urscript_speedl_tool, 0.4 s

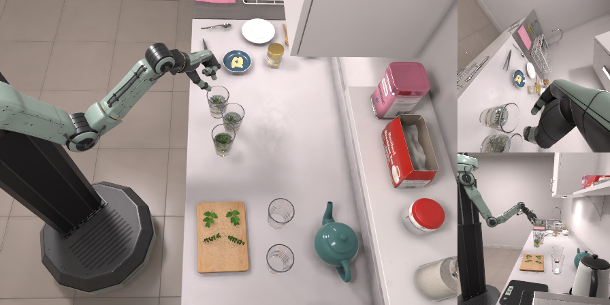R -30 1080 840, 50 84 -18, 35 0 94, 16, tips 20 31 148, 20 81 150, 8 52 89, -13 48 79. Camera 1297, 3 89 46, 100 -3 0

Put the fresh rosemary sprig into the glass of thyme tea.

speedl(in_tool([0.011, -0.044, -0.055, -0.01, -0.61, 0.00]), a=5)
rq_move(219)
set_thumb([0.000, 0.000, 0.000])
set_index([0.000, 0.000, 0.000])
set_middle([0.000, 0.000, 0.000])
set_ring([0.000, 0.000, 0.000])
